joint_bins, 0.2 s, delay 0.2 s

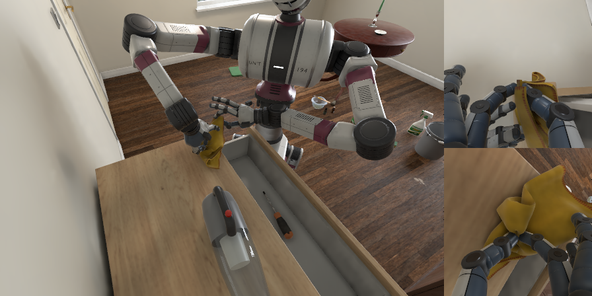R joints 116 40 54 103 -53 -80 -124, 421 -203 222, -42 6 -91, -90 12 42, 0, tips 0 -9 145, 23 78 145, 0 8 147, -23 77 145. L joints 82 17 65 132 -24 38 -84, 287 -190 248, 13 -97 -20, -3 20 -98, 0, tips 0 8 145, 23 -77 145, 0 -7 148, -23 -78 145. Torso joints 241. Camera 962 45 826, -65 -21 -73, -31 95 0

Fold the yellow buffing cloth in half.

128 128 128 128 128 128 128 76 128 94 136 128 139 121 128 172 142 128 139 120 128 128 128 128 128 128 128 0 128 128 128 128 128 128 128 128 128 128 128 128 128
